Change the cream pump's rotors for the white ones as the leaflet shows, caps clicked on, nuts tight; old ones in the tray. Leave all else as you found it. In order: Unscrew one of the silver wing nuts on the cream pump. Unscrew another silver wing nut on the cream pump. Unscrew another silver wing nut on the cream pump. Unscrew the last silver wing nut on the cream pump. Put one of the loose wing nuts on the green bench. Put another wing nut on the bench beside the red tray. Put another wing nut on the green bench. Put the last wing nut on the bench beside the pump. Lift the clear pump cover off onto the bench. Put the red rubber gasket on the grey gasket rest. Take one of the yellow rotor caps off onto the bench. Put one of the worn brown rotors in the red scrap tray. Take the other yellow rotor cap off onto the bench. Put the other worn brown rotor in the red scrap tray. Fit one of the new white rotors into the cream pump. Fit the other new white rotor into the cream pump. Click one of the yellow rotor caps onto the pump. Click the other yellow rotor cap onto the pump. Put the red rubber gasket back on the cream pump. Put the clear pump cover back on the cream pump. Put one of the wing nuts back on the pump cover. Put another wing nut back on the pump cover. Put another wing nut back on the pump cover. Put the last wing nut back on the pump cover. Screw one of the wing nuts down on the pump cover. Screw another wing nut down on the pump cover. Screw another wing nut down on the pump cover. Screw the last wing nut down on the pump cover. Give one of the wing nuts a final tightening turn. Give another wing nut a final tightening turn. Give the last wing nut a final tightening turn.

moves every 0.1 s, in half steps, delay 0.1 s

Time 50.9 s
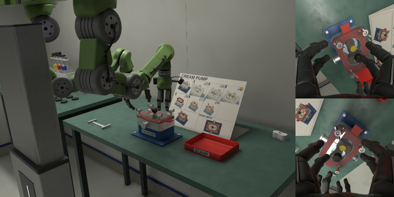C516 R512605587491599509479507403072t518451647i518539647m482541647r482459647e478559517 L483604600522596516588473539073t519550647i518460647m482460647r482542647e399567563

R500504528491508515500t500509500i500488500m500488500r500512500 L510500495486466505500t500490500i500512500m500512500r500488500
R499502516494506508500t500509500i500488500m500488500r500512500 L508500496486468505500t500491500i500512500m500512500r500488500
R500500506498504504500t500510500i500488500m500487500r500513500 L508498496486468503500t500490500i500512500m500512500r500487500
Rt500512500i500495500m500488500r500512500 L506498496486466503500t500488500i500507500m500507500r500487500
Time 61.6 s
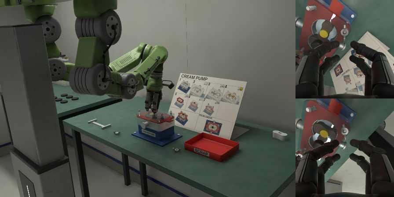C516 R497605577483598504475499403022t518481646i518519647m482519647r482481647e471559508 L504605614517598496525500597022t519519647i518481647m482481647r482519647e427563580

R496526494 L498524496500498500500
R496524498t500502500i500497500m500497500r500503500 L498524498t500497500i500503500m500504500r500496500
R498518498t500504500i500495500m500495500r500505500 L498520498t500495500i500505500m500506500r500494500
R500512498i500495500m500495500r500505500 L498512498t500495500i500505500r500494500
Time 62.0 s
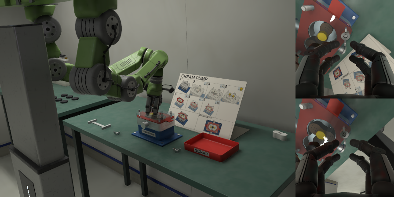C516 R497611576483598503482500402020t518482646i518518647m482518647r482482647e470561507 L504610613517598496524500597019t519517647i518482647m482482647r482518647e427565579

Rt500504501i500495500m500495500r500506500 Lt500495500i500505500m500506500r500494500
R498502498t500504501i500495500m500495500r500506500 Lt500495500i500505500m500506500r500494500
Rt500505500i500495500m500495500r500506500 Lt500495500i500505500m500506500r500494500
Rt500506500i500495500m500495500r500506500 Lt500495500i500505500m500506500r500493500
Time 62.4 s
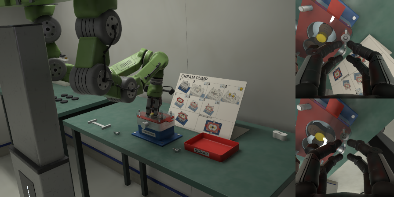C516 R497612576483598503482500402007t518488647i518511647m482511647r482490647e470562507 L504612613517598496524500597005t519510647i518489647m482490647r482510647e426565579

Rt500506500i500495500m500495500r500506500 Lt500495500i500505500m500506500
Rt500505500i500494500m500495500 Lt500497500i500506500
Rt500503498i500495498m500496498r500505498 Lt500495497i500508496m500508496r500491496
R498498498500498500500t500508495i500487493m500488494r500512493 L498500500500498500500t500489494i500516492m500516491r500483491
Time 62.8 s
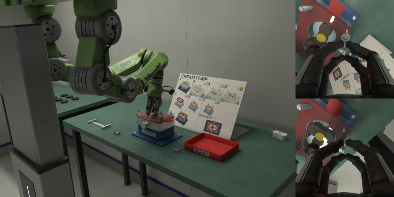C516 R497612576483598503482500402001t518492648i518509648m482507647r482494647e470562507 L504611613517598496524500597001t519508647i518491648m482494648r482507648e426565579

R498498496500488500500t500513492i500480488m500481489r500519488 L500500502500488500500t500484491i500521487m500522486r500477486
R498496494500476500500t500515492i500479488m500480488r500520488 L500496504502476500500t500489495i500514493m500515492r500484492
R498494492500472498500m500480489 L498492506502472500500t500494497i500508496m500509495r500490495
R498492492500474498500t500514493 L498492506500474500500
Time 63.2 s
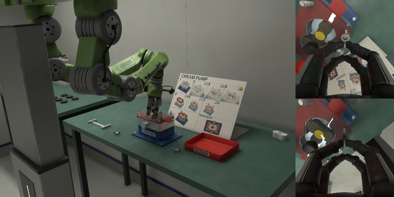C516 R497612575483598501493500400000t518493646i518507646m482506646r482495646e470561508 L504611614517598498512500599000t519507646i518492646m482495646r482505647e426566579

R498486496500484500500 L498488502500484500500
R500482498 L498482500m500510496
R500476498 L498476498
R498474498 L498474498
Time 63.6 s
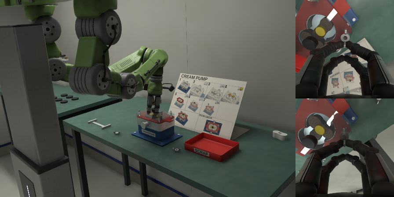C516 R497609574483599499503500400000t518493646i518507646m482506646r482495646e470559508 L504608615517598500503500600000t519507646i518492646m482494646r482505647e427565579

R496484498 L498482498
hold
R498498498
hold
hold
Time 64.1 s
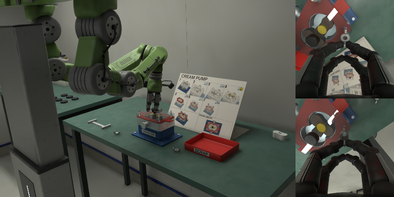C516 R497606574483599499503500400000t518493646i518507646m482506646r482495646e470557508 L504606615517598500503500600000t519507646i518492646m482494647r482505647e427564579

hold
L498498496
R496498498 L498496496
hold
L498498498
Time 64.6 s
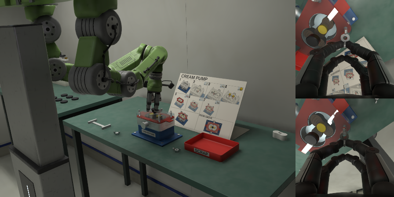C516 R496606574483599499503500400000t518493646i518507646m482506646r482495646e470557508 L504605615517598500503500600000t519507646i518492646m482494647r482505647e427564579

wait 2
R489504481500506500500 L478496501500502500500
R478514463500514500500 L454496505500504500500
R471536452500520500500 L428502508500506500500
R469562448500520500500 L410512511500508500500t500492497i500512495m500512494r500488494
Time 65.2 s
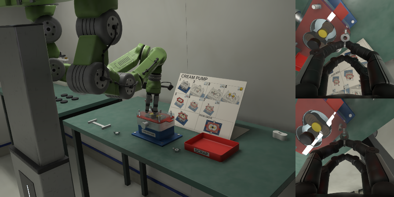C516 R495608571483598500498500400000t518493646i518507646m482506646r482495646e468559504 L499605615517598500504500600000t519507646i518492646m482494647r482505647e424565578

R469582450500518500500 L403530513500510500500t500491496i500514494m500514493r500486493
R476592457500516500500 L405546513500510500500t500489495i500516493m500516492r500484492
R482596465500516500500 L413558515500508502500t500488494i500518491m500518490r500482490
R484592471500514500500 L421564514500508502500t500489495i500515493m500516492r500484492
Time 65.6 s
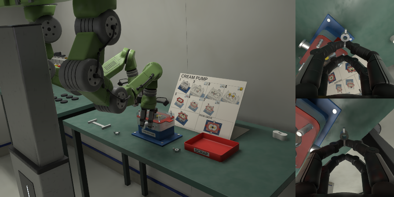C516 R489624561483598503484500401000t518493646i518507646m482506646r482495646e462568492 L480611618518598499511499599000t519507646i518492646m482494646r482505646e409570574

R489576479e487516477 L427572512500508502500t500491496i500513494m500514493r500486493
R491558486502504498500 L428578510500506502500t500494497i500509496m500509496r500491495
R496540492 L432578508500506500500
R498528496t500511495i500484492m500485492r500515492 L442574505500506500500
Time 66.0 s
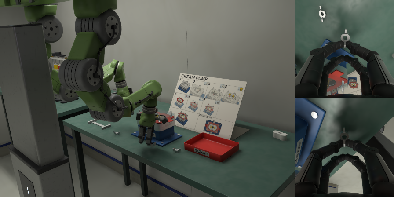C516 R486642556483599504477500403000t518493646i518507646m482506646r482495646e458573487 L462629621517598497517500599000t519507646i518492646m482494646r482506646e397576567

R498514500500500500500t500504499i500494498m500495498r500505498 L460562502t500492497i500511495m500512495r500488495
Rt500499500i500501500m500501500r500499500 L478550499t500491496i500513494m500514494r500486494
Rt500499500i500501500m500501500r500499500 L490536499502500500500t500489495i500515492m500516492r500484492
Rt500498500i500502500m500501500r500499500 L496526498t500494497i500509496m500509496r500490496
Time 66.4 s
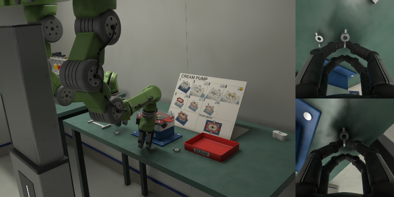C516 R486645556483599504477500403000t518492647i518508647m482507646r482494646e459574487 L455640622517598496519501598000t519507646i518492646m482495646r482506646e395578565

Rt500498499i500502499m500502499r500498499 L500514498t500498499i500503499m500503499r500497499
Rt500494500i500506500m500506500r500493500 Lt500501500i500499500m500499500r500501500
Rt500493500i500508500m500509500r500490500 L498498498t500501500i500499500m500499500r500501500
Rm500508501r500491501 Lt500502500i500498500m500498500r500502500
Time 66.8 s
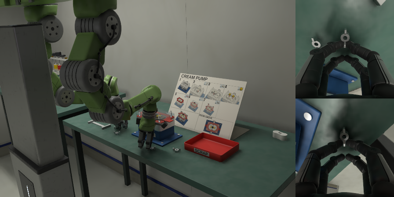C516 R486645556483599504477500403007t518488646i518511646m482510646r482492646e459574487 L455644622517598497519500598001t519508647i518491647m482494647r482507647e395579564

Rt500497500 Lt500502500i500498500m500498500r500502500
Lt500506500i500495500m500493500r500506500
Rt500499500 Lt500508500i500492500m500490500r500509500
Rm500501500r500499500 Li500494500r500508500
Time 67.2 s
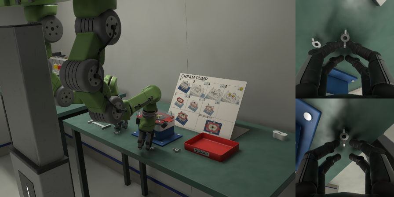C516 R486645556483599504477500403019t518483646i518517646m482517646r482483646e459574487 L454644622517598497519500598007t519511647i518488647m482491647r482510647e395579564

Li500496500
hold
hold
R500498498
R500492498
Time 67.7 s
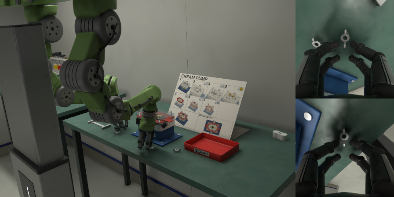C516 R486645556483599504477500403020t518482647i518518646m482518646r482482646e459574487 L454644622517598497519500598020t519518647i518482647m482482647r482517647e395579564

R498484498
R498474498
R500466498t500497500i500503500m500503500r500497500
R506460500500502500500t500492500i500508500m500508500r500492500 L498490498e500490500
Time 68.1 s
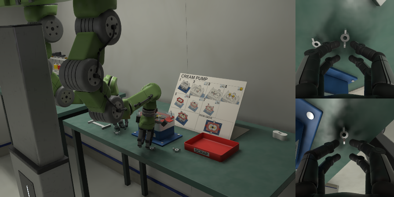C516 R486642556483599504477500403020t518482647i518518646m482518646r482482646e458573487 L454644622517598497519500598020t519518647i518482647m482482647r482517647e395579564

R510454497500506502500t500493500m500507500 L498482498
R518438495500510504500 L498474498
R530428492500514506500 L502466498500502500500t500502500i500498500m500498500r500503500
R544426494502522508500 L510462491500504502500t500508500i500492500m500492500r500508500
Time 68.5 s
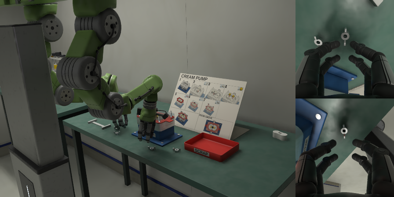C516 R489629556482598506472500404035t518475647i518525647m482525646r482475646e459569488 L454640622517598497519500598020t519518647i518482647m482482647r482517647e395577564

R558434491503528510500 L519460487500508502500t500513500i500487500m500487500r500514500
R566444490505530510500 L533448478500514504500t500517500i500483500m500483500r500517500
R568454490505532510500 L543434474500516504500t500517500i500482500m500482500r500518500
R569460488505532510500 L548426471502518504500t500518500i500481500m500481500r500519500
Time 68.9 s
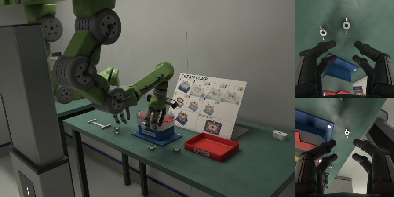C516 R500617555478597512455501411035t518475647i518526647m482525646r482474647e462566491 L458632619515599496525500597044t519531647i518471647m482471647r482530647e396576565

R569462486505532510500 L552424469502520506500t500518500i500481500m500481500r500519500
R563466487506530508500 L552424467500520506500t500518500i500481500m500481500r500519500
R555470489506526506500 L554426465500522506500t500517499i500481499m500481499r500519499
R542476492504520506500 L562434463502524506500t500517499i500481499m500481499r500518499
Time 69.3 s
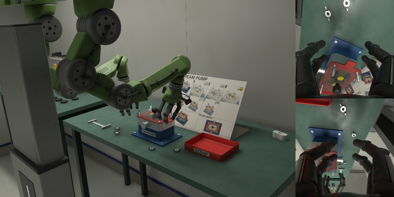C516 R516608553474594523434500425035t518475647i518526647m482525646r482474647e470563496 L471614612510599496540499592095t519556647i518445647m482445647r482555648e405568570

R530482494502514504500 L570448458502528506500t500514500i500484499m500484499r500516499
R516490497502508500500 L578466454502530506500i500490500
L581482451504530508500t500504500m500496500
R498498498500500500500 L576496454504530506500t500502500
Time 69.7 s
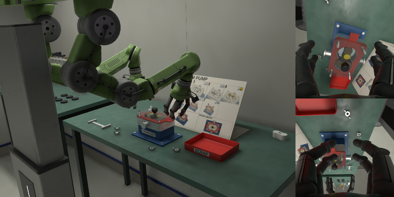C516 R522605552475593527427500432035t518475647i518526647m482525646r482474647e473562496 L487605603504600497558500581126t519573647i518426646m482426646r482574646e419561572

L566506458504528504500
L548514469504520502500
L531516480502512500500
L512510491
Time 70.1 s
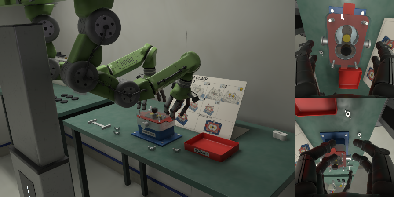C516 R522605552474593527427500431035t518475647i518526647m482525646r482474647e473562496 L500606595500600500572500569126t519574647i518426647m482426646r482574646e428560572

L500502498
L496500500
hold
hold
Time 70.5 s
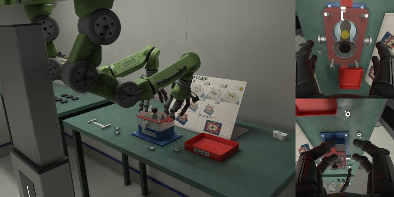C516 R522605552474593527427500431035t518475647i518526647m482525646r482474647e473562496 L501607594500600500573500569126t519574647i518426647m482426646r482574646e428560571

R498500500
L498508500
L496528500500502500500
L496540500
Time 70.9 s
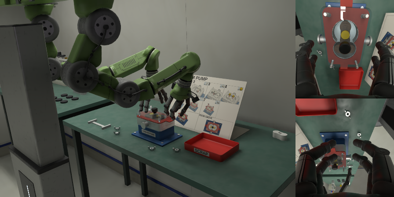C516 R522605552474593527427500431035t518475647i518526647m482525646r482474647e473562496 L501609595500600500573500569126t519574647i518426647m482426646r482574646e428561572

L496540500
L498532500
L498524500
L498518500t500494500i500506500m500506500r500494500
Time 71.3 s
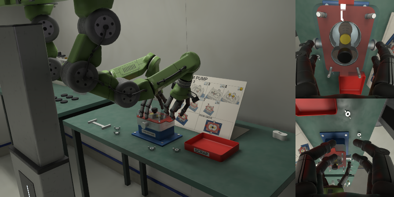C516 R522605552474593527427500431035t518475647i518526647m482525646r482474647e473562496 L501617595500600500573500568126t519574647i518426647m482426646r482574646e427564571

L498512500t500489500i500510500m500510500r500489500
L496508498t500494502i500509503m500510503r500490503
Lt500501500i500500499m500500499r500500499
Lt500499499i500502499m500502499r500501499
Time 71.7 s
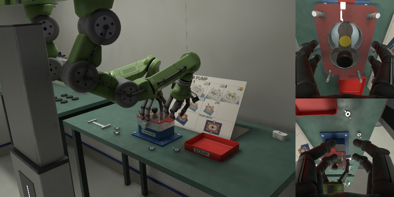C516 R522605552474593527427500431035t518475647i518526647m482525646r482474647e473562496 L501620595500600500573500568116t519566648i518435648m482435648r482566648e427565571

Lt500499499i500501499r500503499
Lt500496499i500502499
Lt500493501i500510502m500511502r500488502
L498496500t500484503i500524503m500524503r500473503
L498490500t500481504i500529503m500529503r500469503
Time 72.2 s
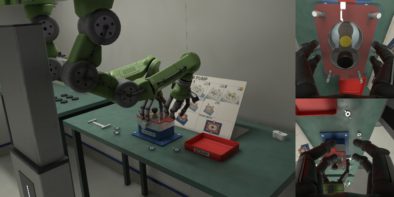C516 R522605552474593527427500431035t518475647i518526647m482525646r482474647e473562496 L501620595500600500573500568113t519565646i518436647m482436646r482567647e427566571

L498482500t500486502i500521502m500521502r500478502
L496476500t499496500i500507501m500507501r500491501
L498464500t499498499i500504500m500504500r500494500
L498458500t500498500i500503500m500504500r500494500
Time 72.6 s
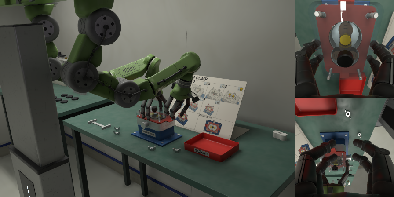C516 R522605552474593527427500431035t518475647i518526647m482525646r482474647e473562496 L501617595500600499573500568107t519562648i518440648m482440647r482562647e427565571

L498460500t500498500i500503500m500503500r500495500
L498466500t500499501i500502501m500503501r500496501
L498476500t500499500i500502500m500503501r500497501
Lt500499500i500502500m500503501r500497501
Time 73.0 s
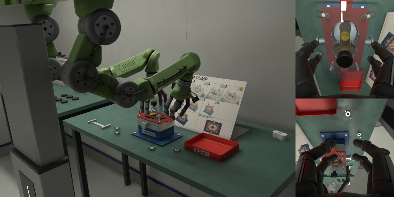C516 R522605552474593527427500431035t518475647i518526647m482525646r482474647e473562496 L501610595501600500573500568112t519564647i518437647m482437646r482564646e428562571

Lm500503500
hold
L498496498i500504501m500504501r500495501
L492490506t500498501
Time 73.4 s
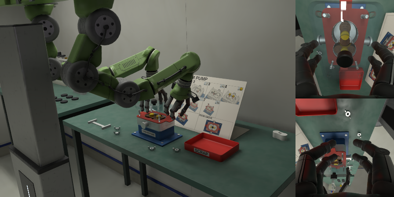C516 R522605552474593527427500431035t518475647i518526647m482525646r482474647e473562496 L501609595500600500573500568113t519565646i518436646m482436646r482565646e428561572

L483482523
L474478539t500497501i500505501m500506501r500494501
L467476554t500495501i500508502m500508502r500491502
L463478562t500494501i499510502m500510502r500490502
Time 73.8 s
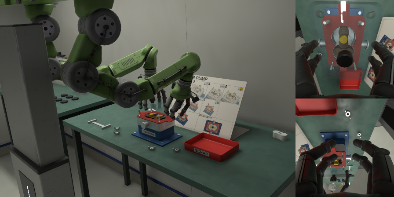C516 R522605552474593527427500431035t518475647i518526647m482525646r482474647e473562496 L497606601501600500573500568113t519565647i518436647m482436647r482565646e426559574

L461480562500500502500
L461484560r499490502
L461486562i499509501m499509501
L461492562i499509501m499509501
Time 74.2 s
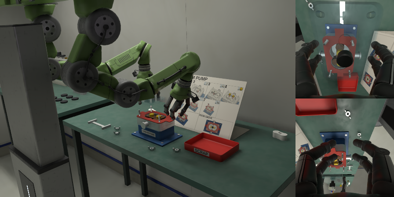C516 R522605552474593527427500431035t518475647i518526647m482525646r482474647e473562496 L491603613500600499573500568112t519564647i518437647m482437647r482565646e424558577

L461494562i499509501m499509501r499490502
L461502562
L463510562t500496501i499507502m499507502r499491502e491494523
L465524558i499506501m499506501r499492501
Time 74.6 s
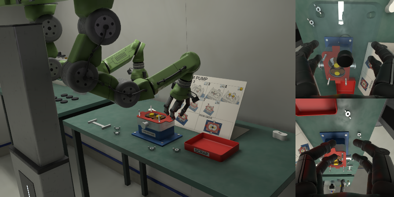C516 R522605552474593527427500431035t518475647i518526647m482525646r482474647e473562496 L482603628500600499573501568112t519564647i518437647m482437647r482565646e421556583

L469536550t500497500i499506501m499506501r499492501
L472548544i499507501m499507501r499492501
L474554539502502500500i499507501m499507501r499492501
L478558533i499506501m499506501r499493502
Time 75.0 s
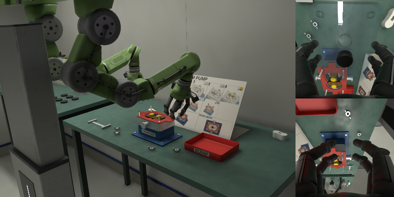C516 R522605552474593527427500431035t518475647i518526647m482525646r482474647e473562496 L476612639499600499573501568112t519565646i518436647m482437647r482565646e420560587

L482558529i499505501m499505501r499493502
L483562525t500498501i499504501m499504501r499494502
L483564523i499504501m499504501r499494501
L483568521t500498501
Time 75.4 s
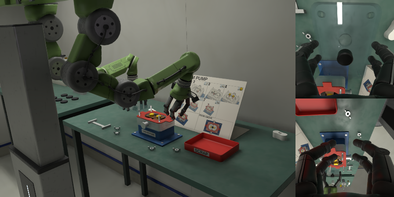C516 R522605552474593527427500431035t518475647i518526647m482525646r482474647e473562496 L473624645499600499574501567110t519564647i518438647m482438647r482563647e419563589

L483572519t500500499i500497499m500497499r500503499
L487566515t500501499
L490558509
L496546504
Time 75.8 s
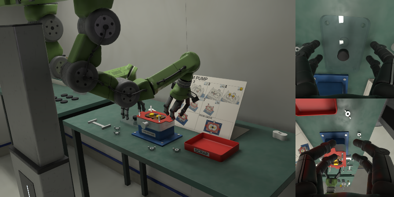C516 R522605552474593527427500431035t518475647i518526647m482525646r482474647e473562496 L469639650499600499574501567109t519563647i518438647m482438647r482562647e419567592

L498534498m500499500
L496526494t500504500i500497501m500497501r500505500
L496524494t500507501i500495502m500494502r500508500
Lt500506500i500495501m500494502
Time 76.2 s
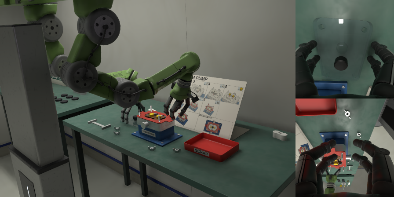C516 R522605552474593527427500431035t518475647i518526647m482525646r482474647e473562496 L470644651499600499574502567116t519565646i518433645m482433645r482564647e421567595

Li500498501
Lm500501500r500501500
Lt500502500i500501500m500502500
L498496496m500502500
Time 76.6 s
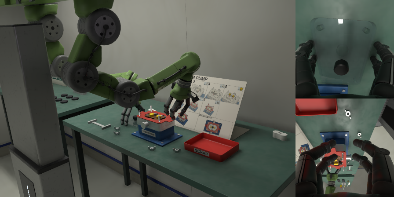C516 R522605552474593527427500431035t518475647i518526647m482525646r482474647e473562496 L469647651500600500574500567126t519570646i518428647m482427647r482571647e420568593

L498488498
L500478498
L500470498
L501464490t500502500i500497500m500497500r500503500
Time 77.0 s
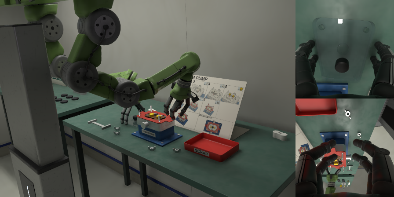C516 R522605552474593527427500431035t518475647i518526647m482525646r482474647e473562496 L469644651500600500574500567126t519572647i518429647m482429647r482571647e419568593

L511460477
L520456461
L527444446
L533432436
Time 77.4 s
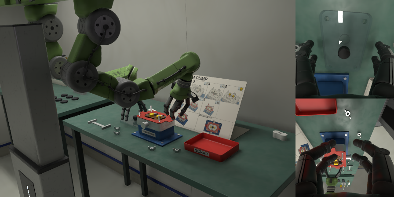C516 R522605552474593527427500431035t518475647i518526647m482525646r482474647e473562496 L472635645500600500574500567126t519574647i518426647m482426647r482574646e419567588

L536426432
L538426430
L538426430498498500500
L540430430
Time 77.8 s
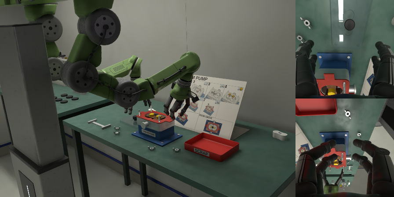C516 R522605552474593527427500431035t518475647i518526647m482525646r482474647e473562496 L480619631500600501574500567126t519574647i518426647m482426647r482574646e420564582

L542432428
L544446419
L547470413
L549494411
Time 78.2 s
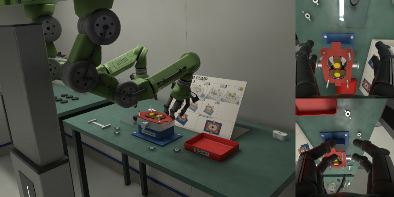C516 R522605552474593527427500431035t518475647i518526647m482525646r482474647e473562496 L488607617500600500573500568126t519574647i518426647m482426647r482574646e422560578

L547508413e523498475
L538514428
L527512446
L516506467500498498500
